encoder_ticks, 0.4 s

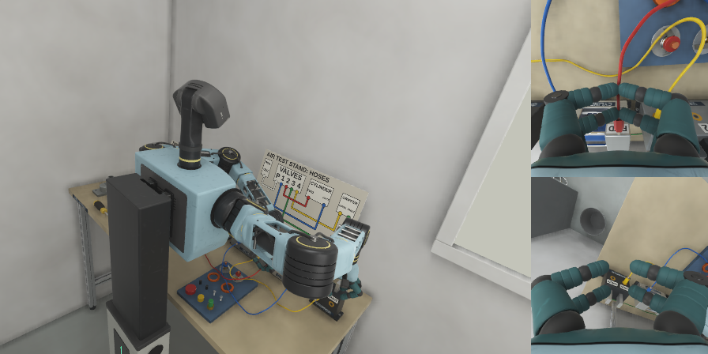R joints 58 122 -67 132 -81 76 73, 270 -450 220, 0 0 -100, -50 87 0, 22, tips 19 -19 109, 19 19 109, -19 19 109, -19 -19 109. L joints 89 -16 -113 85 87 -69 12, 319 -147 86, 7 1 -100, 0 100 1, 0, tips 19 5 110, 19 -8 110, -19 -7 110, -19 7 110. Torso joints 829. Base. Camera -439 -681 856, 72 57 -39, 66 -73 15
2710,3432,1290,3549,1124,2914,2878,22,19,-19,109,19,19,109,-19,19,109,-19,-19,109,3060,1869,766,3013,3036,1268,2187,0,19,5,110,19,-8,110,-19,-7,110,-19,7,110,829,0,0,2048

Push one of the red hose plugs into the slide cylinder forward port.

2709,3432,1290,3549,1125,2912,2877,22,19,-19,109,19,20,109,-19,19,109,-19,-19,109,2959,1869,754,2962,2943,1272,2179,0,19,2,108,19,-2,106,-19,-2,106,-19,2,107,829,0,0,2048
